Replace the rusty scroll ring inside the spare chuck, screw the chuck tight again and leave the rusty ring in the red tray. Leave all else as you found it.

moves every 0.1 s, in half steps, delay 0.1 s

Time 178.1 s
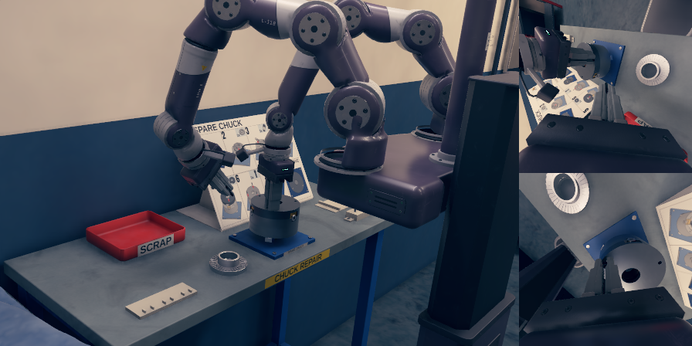C517 R515623572500600500446500584008e548504570 L486605551547571552453571447004e486501514

R504498499500384500500
R504498499499384499500
R506500497499384499500
R506500497499382499500
R506500497499382499500
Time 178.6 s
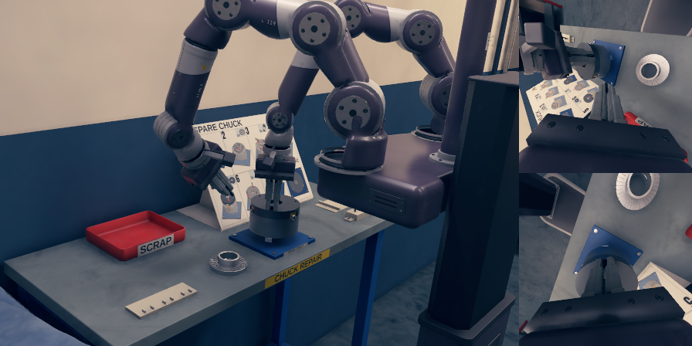C517 R514623572500600500400500496008e548504570 L486605551547571552452571447004e486501514

R506500497500384500500
R506500497500384500500
R506500497500384497500
R506500497500384497500
R507500499499382499500
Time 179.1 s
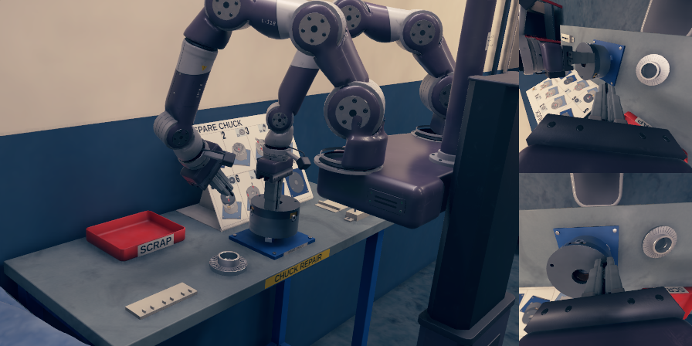C517 R514623572500600500453500412008e548504570 L486605551547571552453571447004e486501514

R507500499499382499500
R507500499500384500500
R507500499500384500500
R507500499501384499500
R507500499501384499500
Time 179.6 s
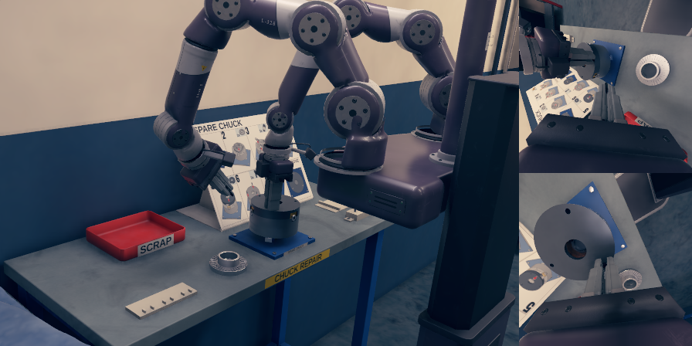C517 R514623572499600500554500416008e548504571 L486605551547571552453571447004e486501514

R507500499501384499500
R507500499499384499500
R507500499499382499500
R506500497500382500500
R507500499501384499500
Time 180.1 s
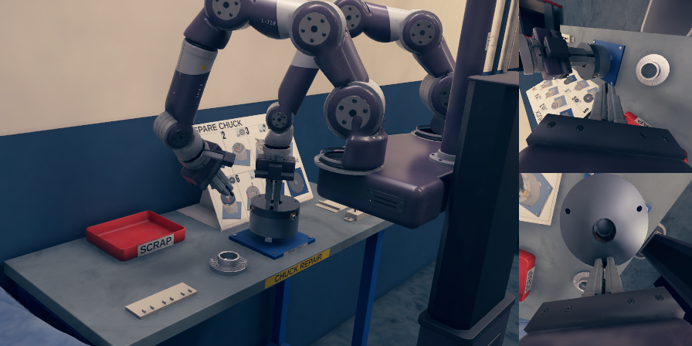C517 R514623572500600500600500504008e548504570 L486605551547571552452571447004e486501514

R507500499500384500500
R507500499499384499500
R506500497499388499500
R506500497500414500500
R506500497500446500515
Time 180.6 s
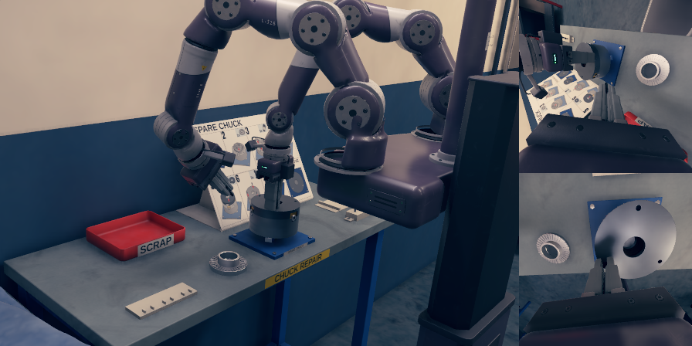C517 R515623572500600500549500587008e548504570 L486605551547571552453571447004e486501514

R506500497500474500509
R501498499500490500500
R503498500
hold
hold
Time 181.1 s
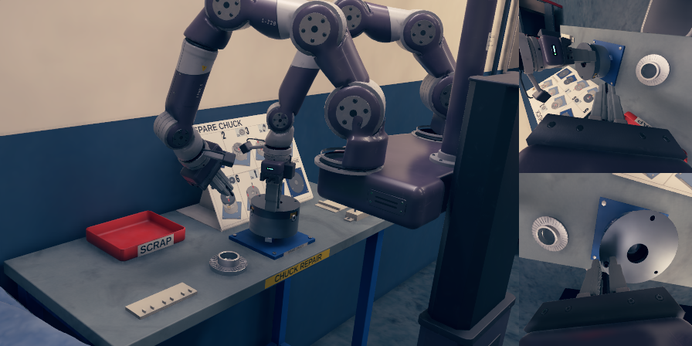C517 R515623572500600500533500594017e548504570 L486605551547571552453571447004e486501514

hold
R503498500500516500500
R501498501500536500500
R501498501500570500500
R503498500500598500500
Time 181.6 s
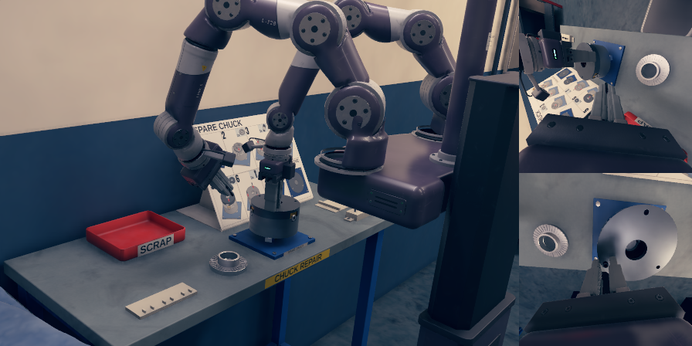C517 R515623572500600500550500587017e548504570 L486605551547571552452571447004e486501514

R503498500500612500500
R503498500500616500500
R503498500500616500500
R503498500501616501500
R503498500501616501500
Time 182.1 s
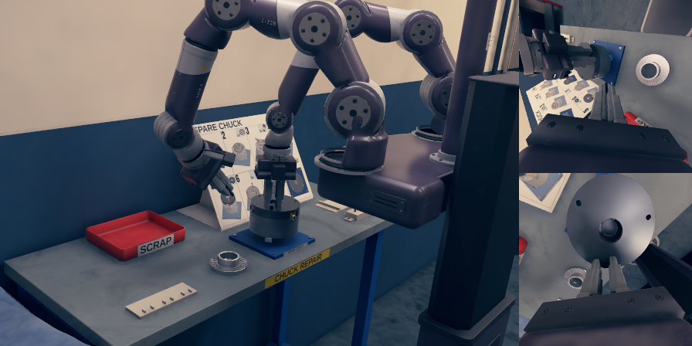C517 R515623572500600500600500504017e548504570 L486605551547571552452571447004e486501514

R503500500500616500500
R503500500500616500500
R501500499500616500500
R501498499500616500500
R503498500500616500500
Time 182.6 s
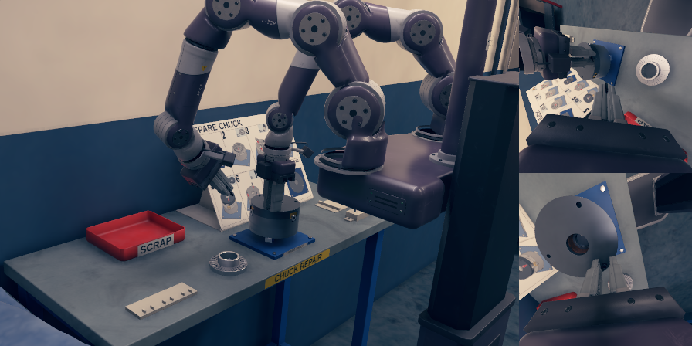C517 R515623572500600500553500415017e548504570 L486605551547571552452571447004e486501514

R503498500500616500500
R503498500500614500500
R503498500501614501500
R503498500501616501500
R503498500499616501500
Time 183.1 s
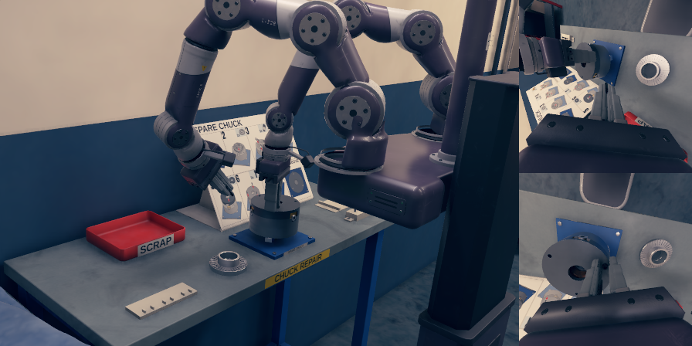C517 R515623572500600501453501412017e548505570 L486605551547571552452571447004e486501514

R503498500499616501500
R503498500500616500500
R504498499500616500500
R504500499501616501500
R503500500501616501500
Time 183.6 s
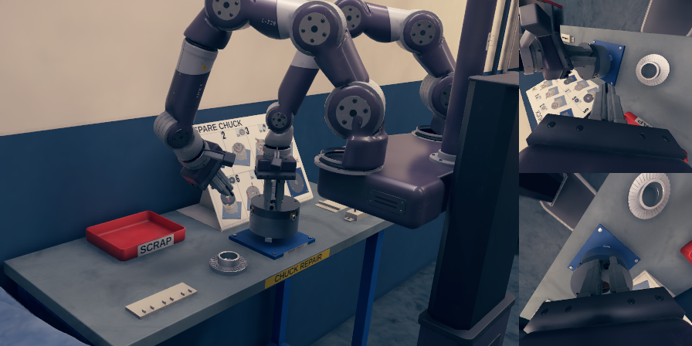C517 R515623572500600500400500496017e548504570 L486605551547571552452571447004e486501514

R503498500500616500500
R504498502500616500500
R501498501500616500500
R501498501501610501500
R503498500501584501500
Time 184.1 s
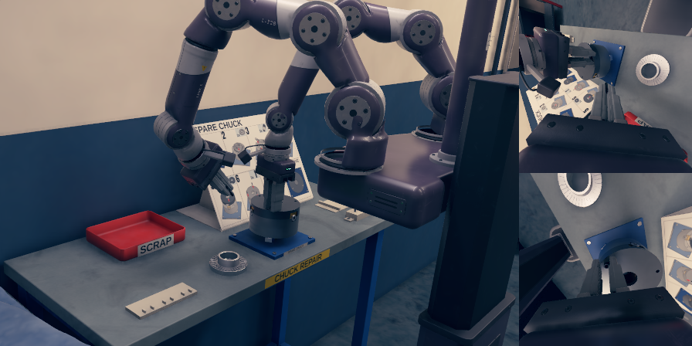C517 R515623572501600500447500585017e548505570 L486605551547571552452571447004e486501514

R504500499501554501500
R504500499500526500500
hold
hold
R501498501499500501483
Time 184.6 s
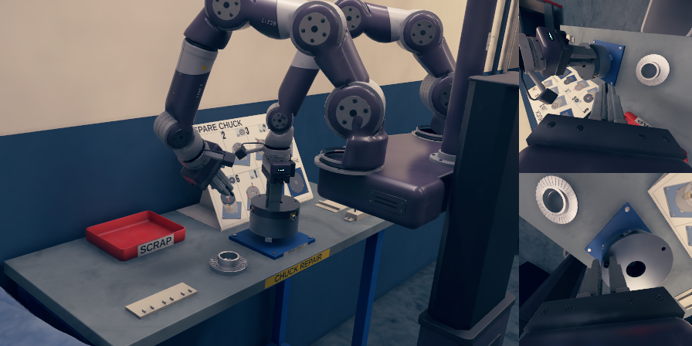C517 R515623572501600500479500598017e548505570 L486605551547571552452571447004e486501514

hold
R503498497500500500500
hold
R503498497500496500500
R503496497500484500500
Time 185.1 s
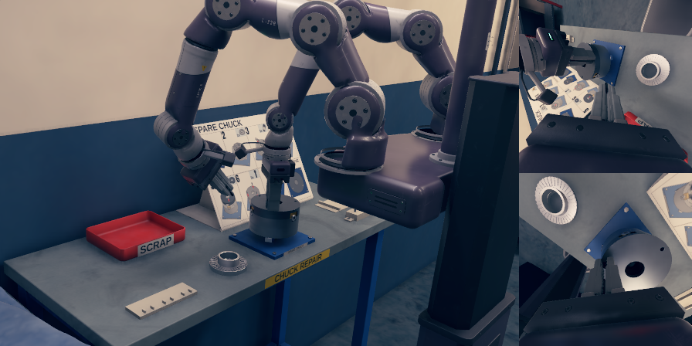C517 R515623572500600500479500598009e548505570 L486605551547571552452571447004e486501514

R503496497500466500500
R503496497499432501500
R503496497499400501500
R503496497500386500500
R503496497500382500500
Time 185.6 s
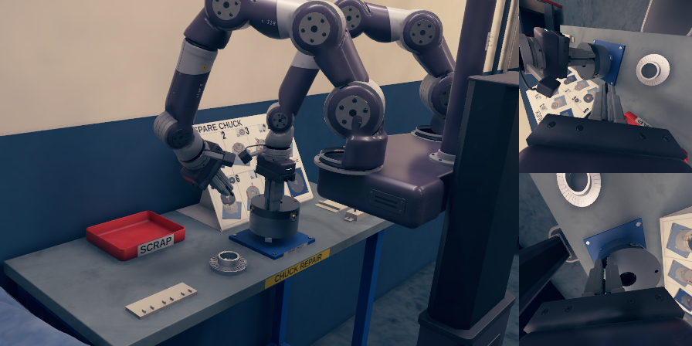C517 R515623573500600500430500572009e548504570 L486605551547571552452571447004e486501514

R503496497499382499500
R504496496499382499500
R504496496499382499500
R504496496499382499500
R506496495499384499500
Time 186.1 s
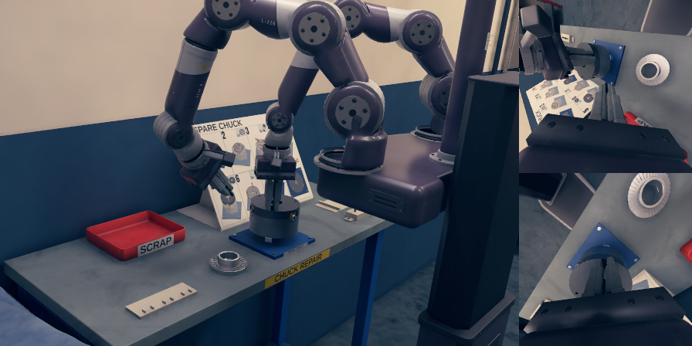C517 R514623573500600500403500475009e548504570 L486605551547571552453571447004e486501514

R507496496500384500500
R507496496499382499500
R507496496499382499500
R507498496499382499500
R507498496500382500500
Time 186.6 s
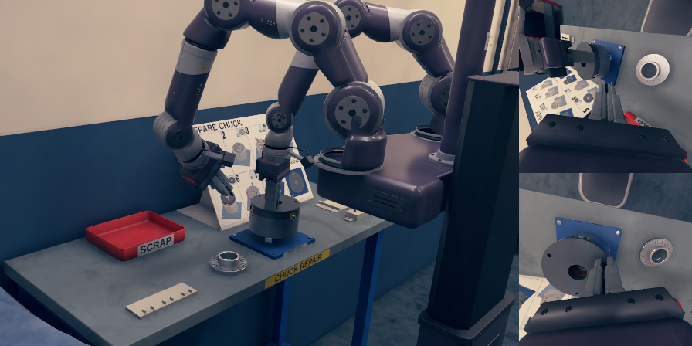C517 R514623572500600500473500404009e548504570 L486606551547571552453571447004e486501514

R507498496501382499500
R507498499500382497500
R507498499500382497500
R507498499500384500500
R507498499500384500500
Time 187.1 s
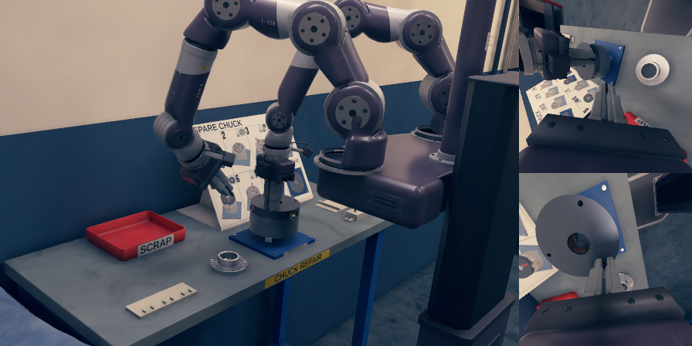C517 R514623572500600500570500428008e548504570 L486605551547571552453571447004e486501514

R507498499500382500500
R506498500501382499500
R506498500501382499500
R506498500500382500500
R504498499499384499500
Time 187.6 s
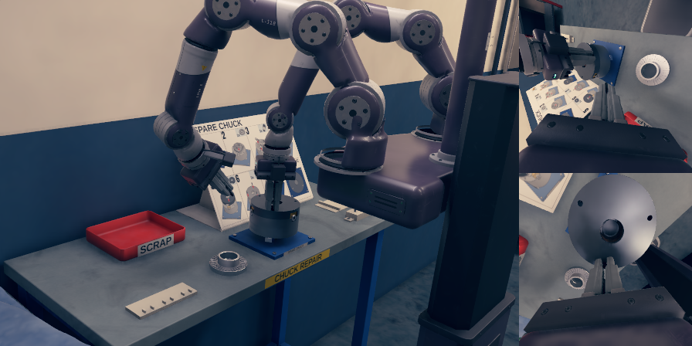C517 R514623572500600500597500525008e548504570 L486605551547571552453571447004e486501514

R504498499500384500500
R504498499500388500500
R504498499500414500500
R504498499500446500500
R504498499500474500500
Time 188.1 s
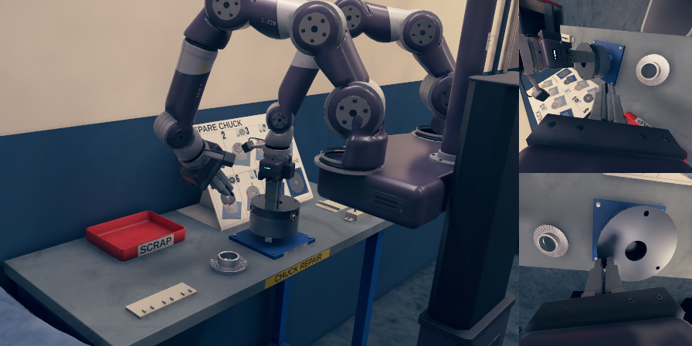C517 R515623572500600500540500592008e548504570 L486605551547571552452571447004e486501514

hold
hold
R504496499
hold
R504494499
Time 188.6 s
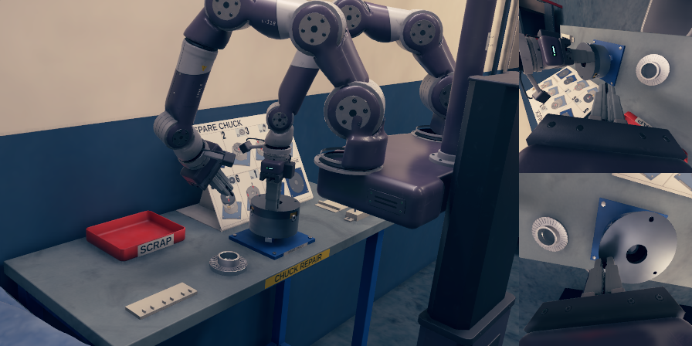C517 R515623572500600500533500594008e548504570 L486605551547571552453571447004e486501514

hold
R504496499
hold
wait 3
R503496500
R503492500
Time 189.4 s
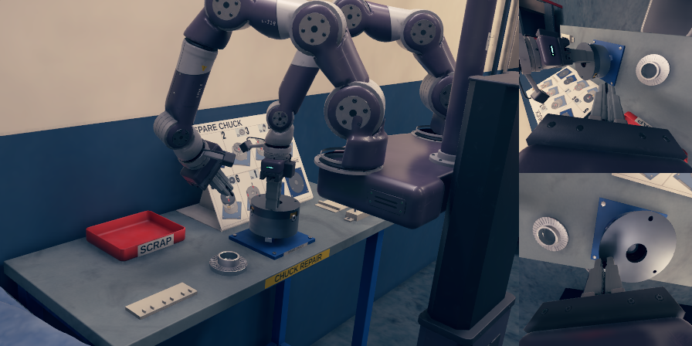C517 R515622572500600500534500594008e548504570 L486605551547571552453571447004e486501514

R503486500
R506482500
R506478500
R504478499
R503478500
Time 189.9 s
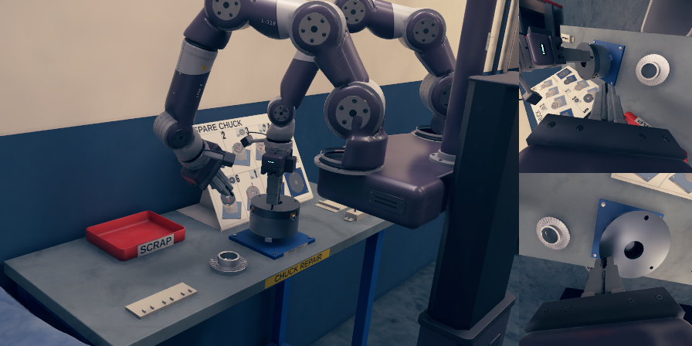C517 R515618572500600500534500594008e550501570 L486605551547571552453571447004e486501514

R504476502
R507474504500506500500
R510474507500516500500
R518476516500530500500
R530480526500544500500
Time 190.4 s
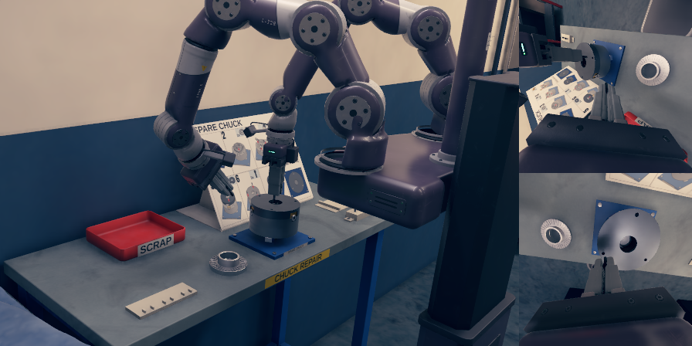C517 R516612573500600500541500591008e553497571 L486605551547571552453571447004e486501514

R543488539500556500500
R550496549500564500500
R552500555501568499500
R555500558501570499500
R555502558501570499500
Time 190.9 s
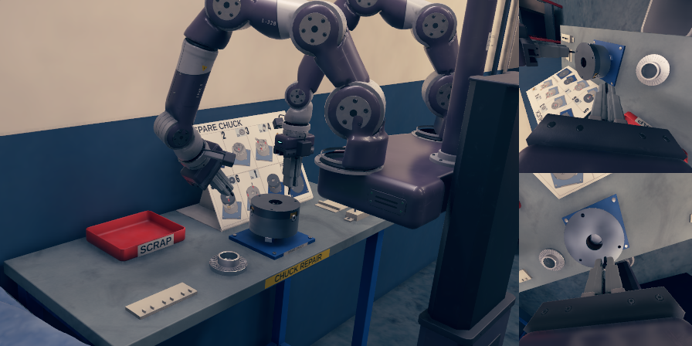C517 R527611585500600500582500557008e559492577 L486605551547571552453571447004e486501514

R552504561500570500500
R552504561501568499500
R555502561501568499500
R554502559501568499500
R554502559501570499500
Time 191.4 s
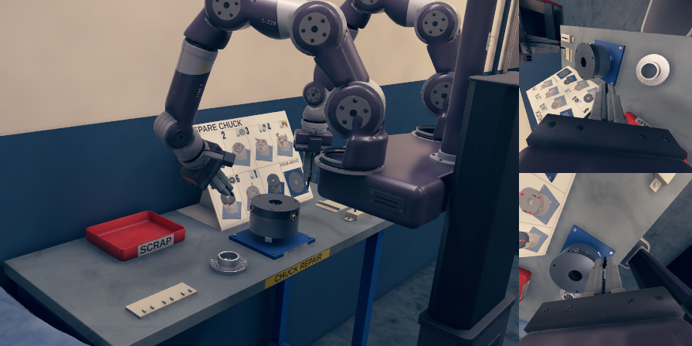C517 R541612600500600499600500498008e565490587 L486605551547571552453571448004e486501514

R554500559501570499500
R555502558501570499500
R558508558501570499500
R562514560501568499500
R566518558501568499500
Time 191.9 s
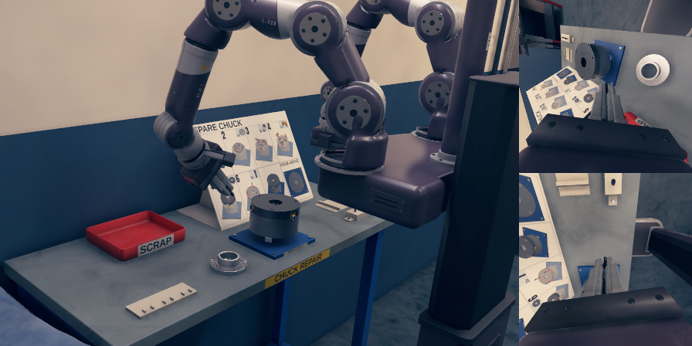C517 R554613615500600499579500439008e573490598 L486605551547571552453571447004e486501514

R568522557501570499500
R568522557501570499500
R571524557501570499500
R571524557501568499500
R569524556501568499500
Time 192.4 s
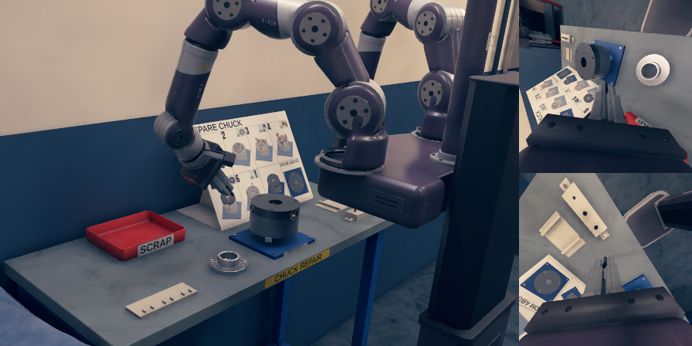C517 R571619630500600499528499404008e582495611 L487605551547571552452571447004e486501514

R566524556501570499500
R565522557503570497500
R563522558503568497500
R561524555501566499500
R550530544501560499500
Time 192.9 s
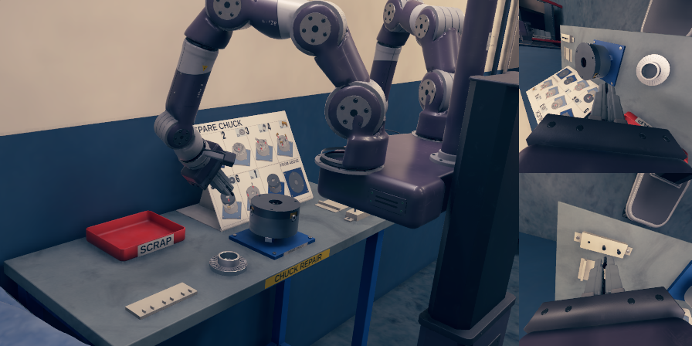C517 R588625645500600500467500406008e593501622 L487605551547571552452571447004e486501514

R535536531501552499500
R521540519501540499500
R511540509503530500500
R506532503503518500500
R503522500
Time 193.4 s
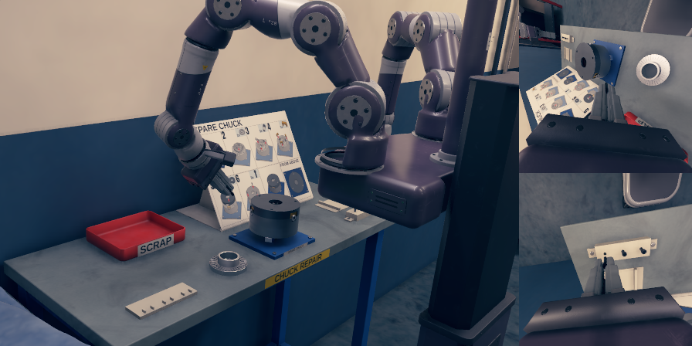C517 R595635651500600500434500425008e599510630 L487605552547571552452570447004e486501514

R501512499500502500500
R501508499
hold
hold
hold
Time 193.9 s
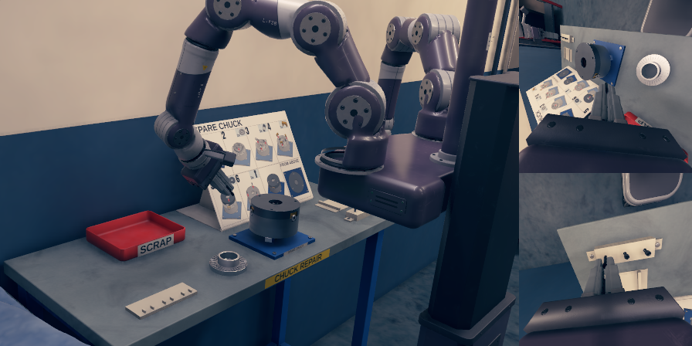C517 R595638651500600500432500426008e598514631 L487605552547571552452571447004e486501514

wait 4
R500498497
hold
hold
hold
R500502500
R500504500
R499504499
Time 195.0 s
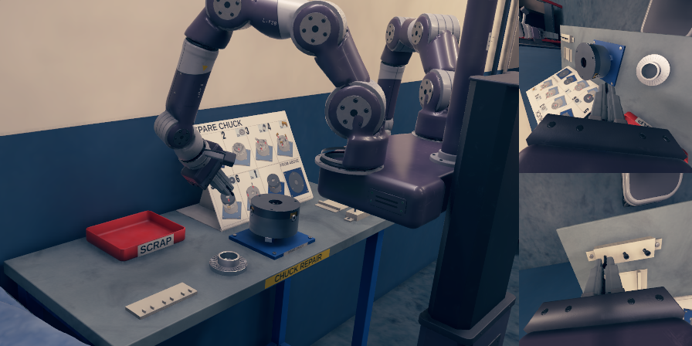C517 R594638651500600500432500426008e598514631 L487605551547571552452571447004e486501514

R499504499
R501504499
R504504499
R503504497
R501504499
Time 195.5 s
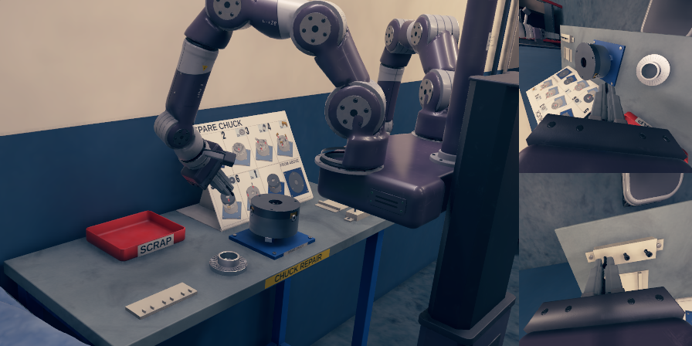C517 R594640651500600500432500426008e598515632 L487605552547571552452571447004e486501514

hold
R501500499
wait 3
R501502499
R501504499
R501506499
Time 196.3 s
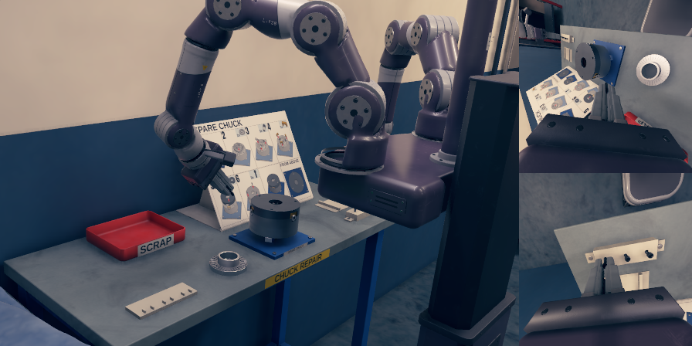C517 R594641651500600500432500426008e598516632 L487605552547571552452571447004e486501514

R501508499
R500508497
R501506499
R501504499
hold
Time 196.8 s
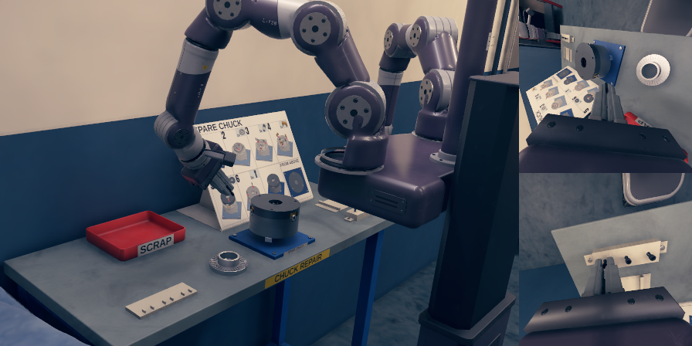C517 R594643651500600500432500426008e598518633 L487605552547571552452571447004e486501514

hold
hold
R501498499500500500514
R500498500500500500512
hold
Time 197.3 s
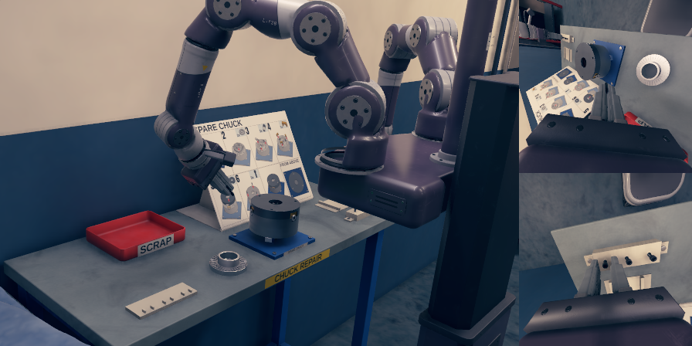C517 R595643651500600500432500426021e598519633 L487605552547571552452571447004e486501514

R501498499
hold
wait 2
R500492497
R500484497
R499472496
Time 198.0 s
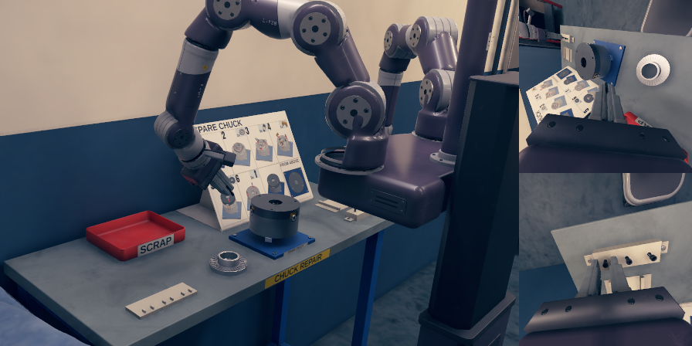C517 R595643651500600500432500426020e598518633 L487605552547571552452571447004e486501514

R495464494500500500504
R481460482
R465462469500500500507
R450464456
R439466450499500501507
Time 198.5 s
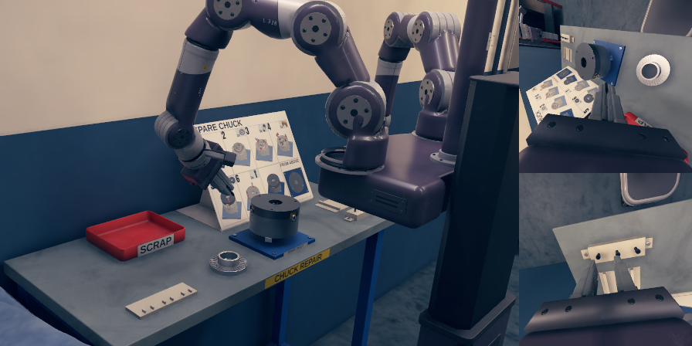C517 R591635648501600500432501426031e595510628 L487605552547571552452570447004e486501514

R432468446e455472452
R431468444499500501507
R432468443
R434468442499500501507
R432470440
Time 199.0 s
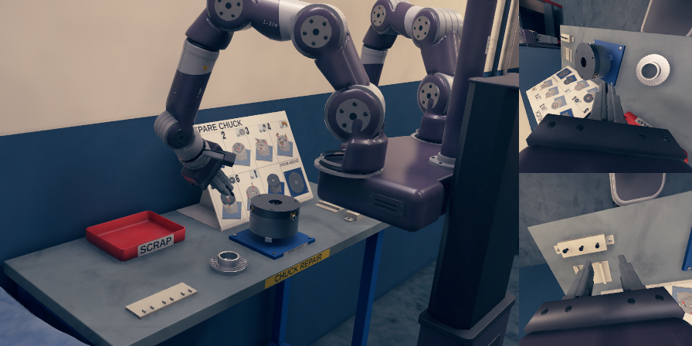C517 R573626635500600501432501426045e583502616 L487605551547571552452570447004e487501513

R431468439499500501507
R432468437
R435472437
R434478439
R432484440499500501504
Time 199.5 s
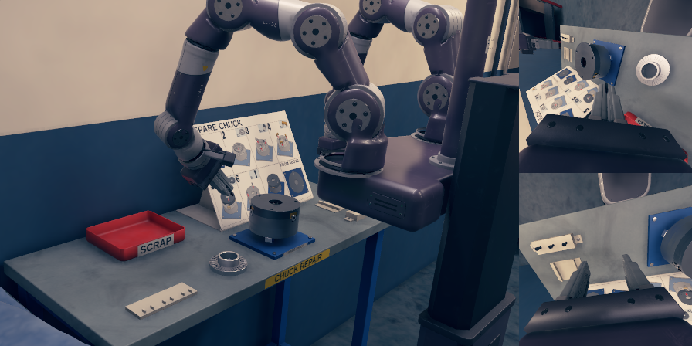C517 R556618619501600501432501426059e573495602 L486605551547571552452571447004e487502513

R431494439
R430500437
R428502439
R429502443
R436506447
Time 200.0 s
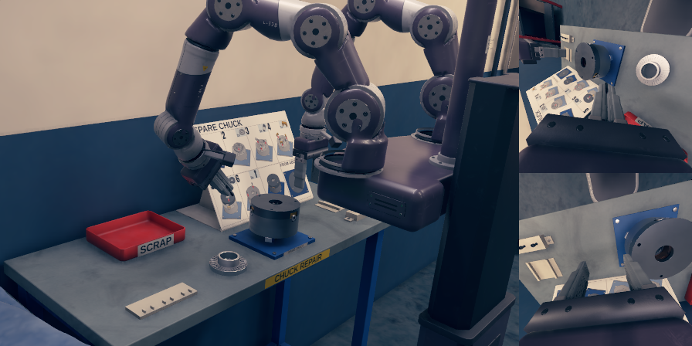C517 R538617604501600501432501426063e563496590 L486605551547571552452571447004e487502514

R448510453499500501506
R464512468
R479514481
R490518490499500501497
R496520493
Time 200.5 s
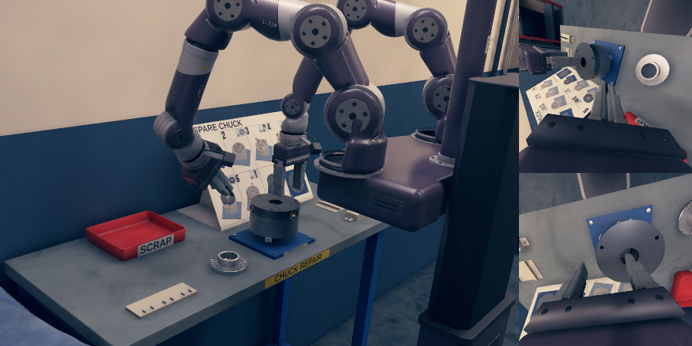C517 R525619594501600501432501426069e556500584 L486605551547571552452571447004e487502513

R499516496
R500510497
hold
hold
hold
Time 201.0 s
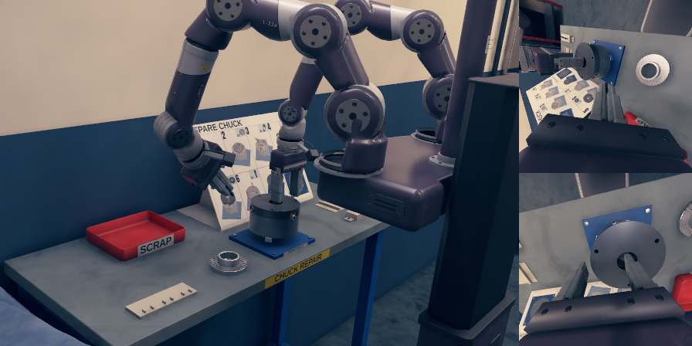C517 R524623593501600500432501426066e553503584 L486605551547571552453571447004e487502513

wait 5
R504498502
hold
hold
hold
R500502500
R500504500
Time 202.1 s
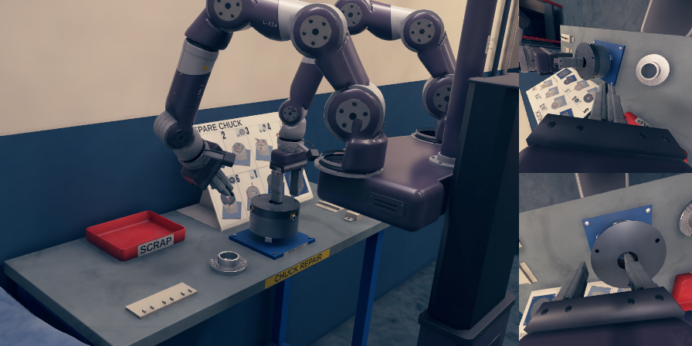C517 R524623593501600500432501426066e554503584 L486605551547571552452571447004e487502513

R501506501
R503506500
R503506500
R503506500
R504508502
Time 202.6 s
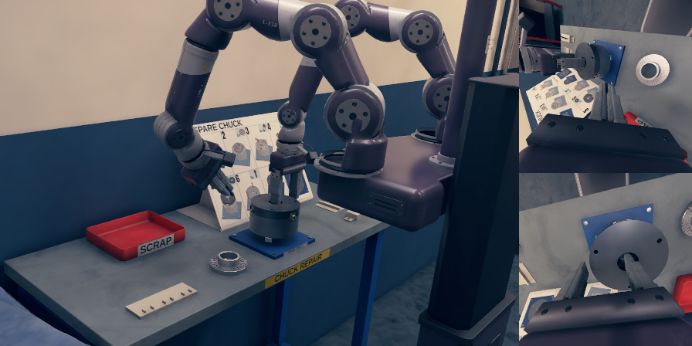C517 R524625593501600500432501426066e553504584 L486605551547571552452571447004e487502513

R504508502
hold
R503500500
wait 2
R503498500499500501460
R503498500499500501460
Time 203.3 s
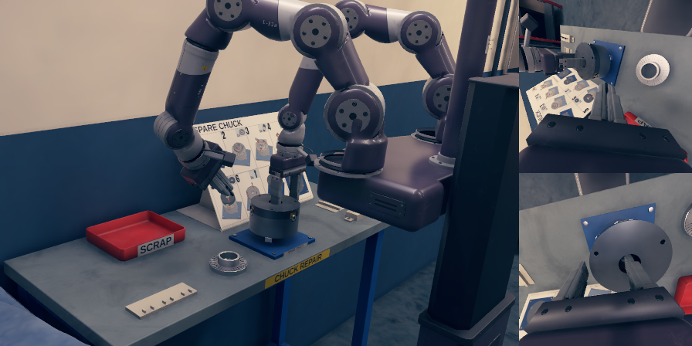C517 R524626593500600500432501426066e552506585 L486605551547571552452571447004e487502513

R503500500500500500460
R503500500500500500460
R503500500500500500460
R503500500500500500460
hold
hold
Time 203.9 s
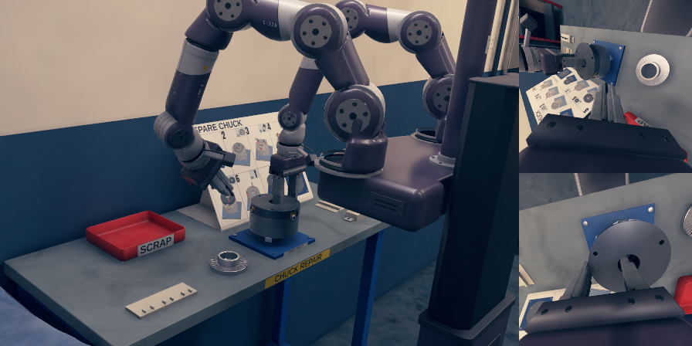C517 R524626593500600500433500426052e552506585 L486605551547571552452571447004e487502513

hold
hold
hold
hold
hold
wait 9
